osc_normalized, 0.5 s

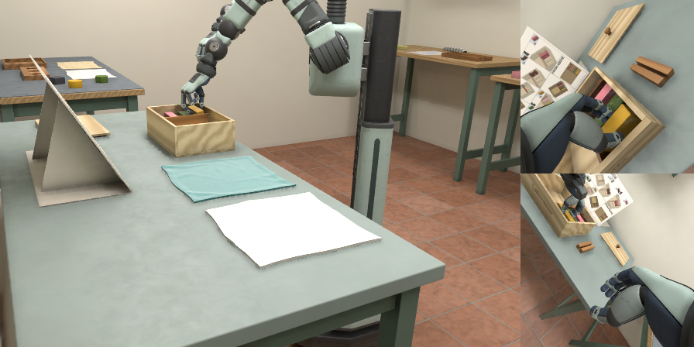R 502 -112 181, 0 0 -100, 73 69 0, 27, tips 13 19 104, 17 59 105, 3 59 105, -10 59 102. L 487 217 77, -11 -7 -99, -81 -57 13, 20, tips 12 -21 104, 20 -53 105, 5 -53 105, -9 -36 47. Base. Camera 127 1733 423, 9 -94 -34, -99 -10 2

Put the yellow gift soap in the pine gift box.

[0.000, 0.000, 0.000, 0.000, 0.000, 0.000, 0.32, 0.000, 0.000, 0.000, 0.000, 0.000, 0.000, 0.000, 0.000, 0.000, 0.000, 0.000, 0.000, 0.001, 0.000, 0.007, 0.000, 0.000, 0.000, 0.46, -0.013, 0.134, 0.038, 0.008, -0.063, 0.019, 0.001, -0.060, 0.018, 0.000, 0.000, 0.000, 0.000, 0.000, 0.000]
